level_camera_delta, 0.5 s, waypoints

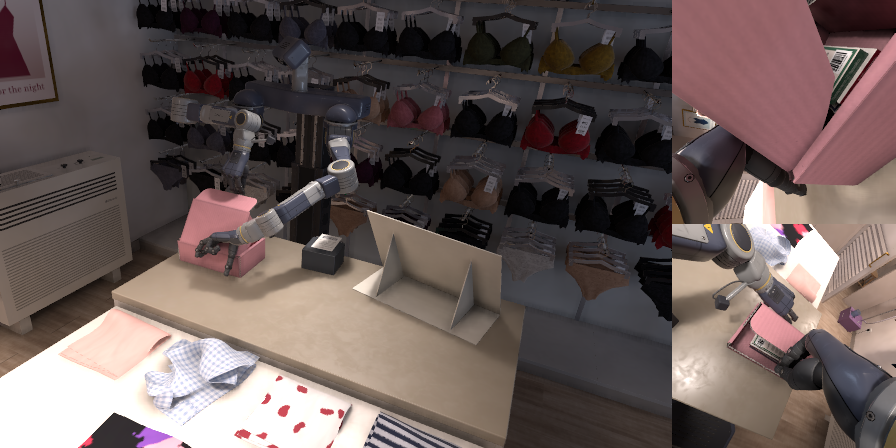R -282 595 1530, 10 97 23, -39 24 -89, 0, tips 13 50 122, 20 49 125, 5 50 124, -10 43 56, -22 42 51. L -338 763 1317, -43 84 -32, 83 23 -51, 96, tips 15 12 123, 24 -106 124, 7 -106 125, -10 -40 66, -21 -39 60. Base. Camera 820, 3 41 91, 100 -7 0

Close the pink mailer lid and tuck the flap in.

R497525493487500506500t505521489i499489495m500489494r500500500l500500500 L500501500499500500500t500500500i500501500m500500500r500500500l500500500 B500500500
